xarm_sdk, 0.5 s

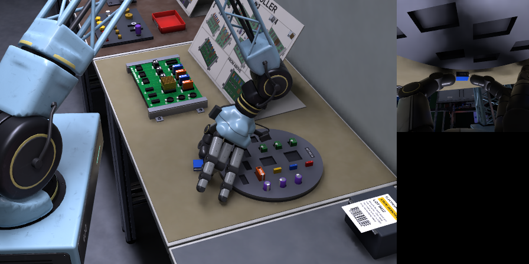R 389 342 15, -55 -10 -83, 7 -99 7, 29, tips 0 -27 158, 30 125 157, 0 25 160, -30 125 156. Camera 346 -684 919, 2 79 -62, 100 -3 0
arm.set_servo_cartesian([389.0, 341.9, 14.7, 175.0, 33.8, 1.4])
arm.set_gripper_position(164)
arm.move_thumb(0.0, -27.5, 157.8)
arm.move_index(30.3, 124.7, 157.1)
arm.move_middle(0.0, 25.3, 160.2)
arm.move_ring(-30.3, 125.1, 156.5)

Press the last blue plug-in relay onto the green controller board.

arm.set_servo_cartesian([388.5, 341.6, 13.5, 175.1, 33.6, 1.5])
arm.set_gripper_position(105)
arm.move_thumb(0.0, -22.0, 157.8)
arm.move_index(30.3, 124.5, 157.3)
arm.move_middle(0.0, 20.8, 160.2)
arm.move_ring(-30.3, 125.0, 156.6)
